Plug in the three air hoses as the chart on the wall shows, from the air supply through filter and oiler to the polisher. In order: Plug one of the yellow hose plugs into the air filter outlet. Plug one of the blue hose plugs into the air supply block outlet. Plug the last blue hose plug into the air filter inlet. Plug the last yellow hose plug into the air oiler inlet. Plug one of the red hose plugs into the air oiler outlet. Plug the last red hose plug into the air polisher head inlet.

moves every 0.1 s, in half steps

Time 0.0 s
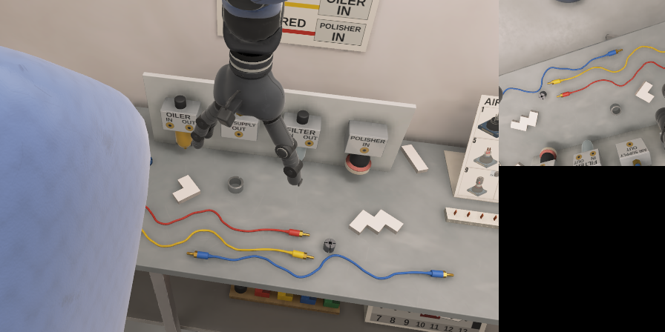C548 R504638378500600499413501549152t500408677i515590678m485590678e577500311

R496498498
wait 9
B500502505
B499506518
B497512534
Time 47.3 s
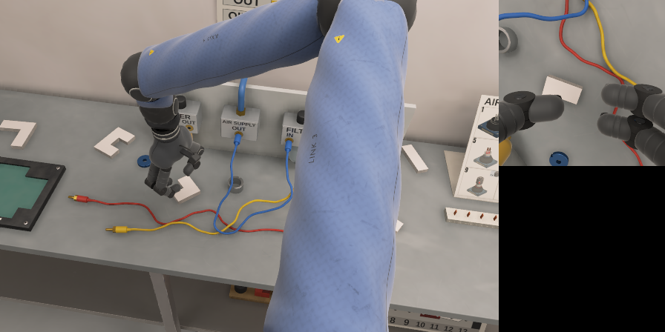C548 R462715426507599507439510421031t500472659i515526660m485526660e538569377

R417508467496464504500e456508512
R417510467496462504500e454510512
R419512469496462504500e450512512
R419516469494464504500e446514512
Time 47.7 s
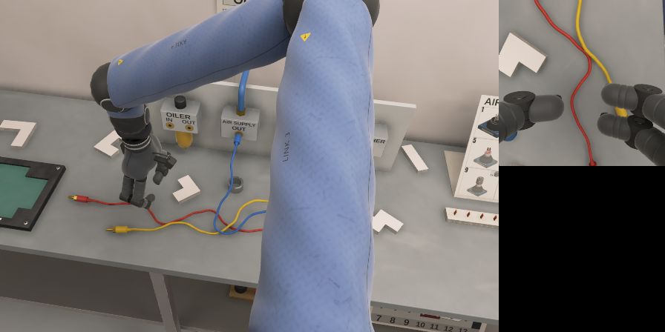C548 R445718419503600506463506408031t500472659i515526660m485526660e528570379

R421522469494464502500
R423528469494462502500
R427540471496462502500
R439552476496464502500
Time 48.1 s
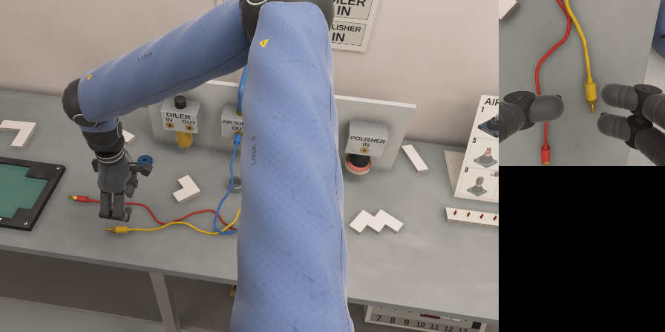C548 R430725413501600502489502401031t500472659i515526660m485526660e515574382

R457556484496472502500
R476552491496480502500e468538511
R490530494500488500500e482522507
R496510496e494508502
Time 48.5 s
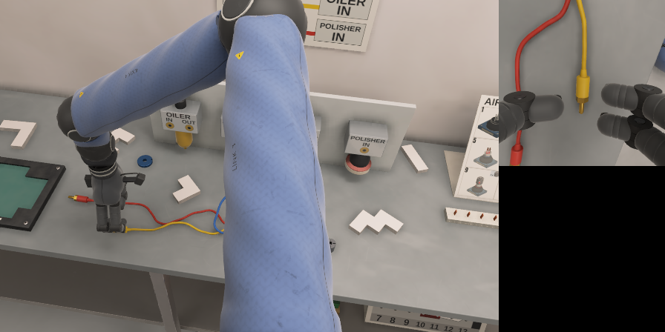C548 R426734412500600500502500400031t500472659i515526660m485526660e508580384

hold
hold
R500530498
R502564496498500500500
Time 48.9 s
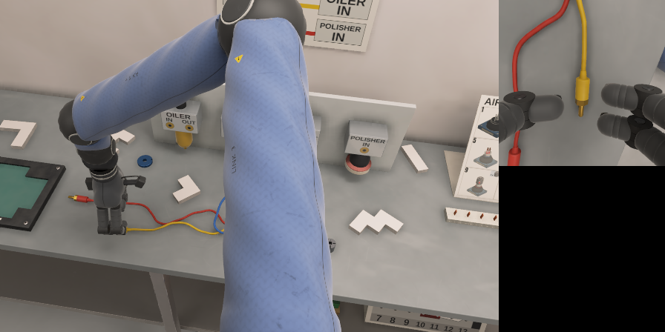C548 R426739411500600500502500400031t500472659i515526660m485526660e507582384

R500576496
R500560498t500504500i500496500m500497500e505564514
R498544496t500505498i500496499m500497499e504550510
R500528496t500503500i500497500m500497500
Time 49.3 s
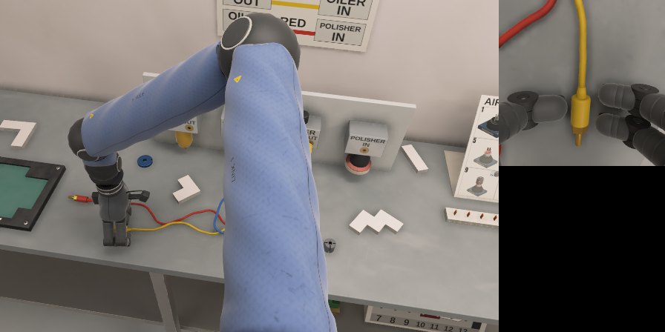C548 R426751411500600499502499400024t500476658i515523660m485523659e507594387

R500514498t500505497i500496498m500495498
Rt500500501i500500501m500500501
R498498498t500502499i500497499m500498499
Rt500501501i500497501m500498501
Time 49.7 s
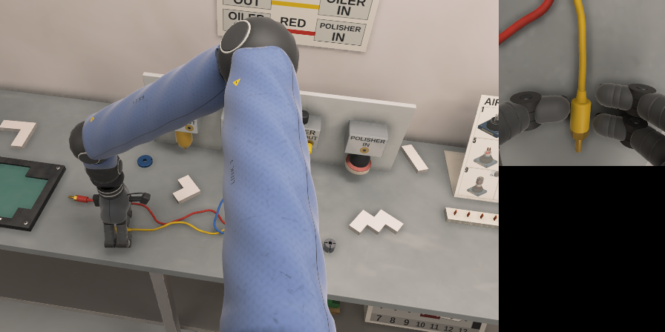C548 R426752411500600499502499400020t500478658i515521659m485521659e507595387

Rt500503501i500496501m500496501
Rt500503501i500496501
Rt500504501i500496501m500496501
Rt500499500i500495500m500501500
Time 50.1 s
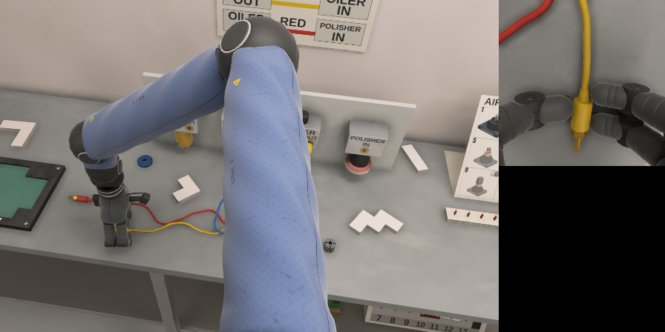C548 R426752411500600499502499400013t500481659i515516660m485518660e507595387

Ri500495500m500501500
Ri500495500
Rt500504498i500498499m500497499
Rt500513493i500493495m500489495
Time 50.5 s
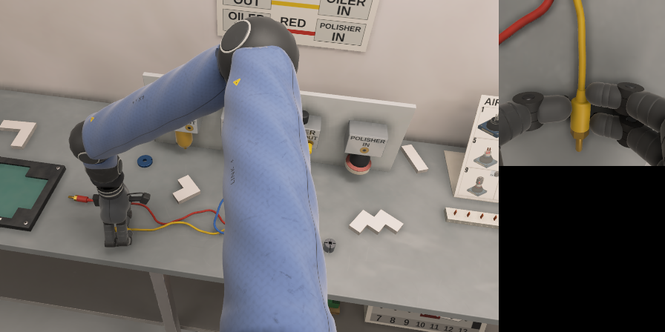C548 R426752411500600499502499400012t500480658i515512660m485518660e507595387

Rt500521487i500487491m500483491
Rt500519489i500485492
Rm500484492
Rt500518490i500485492
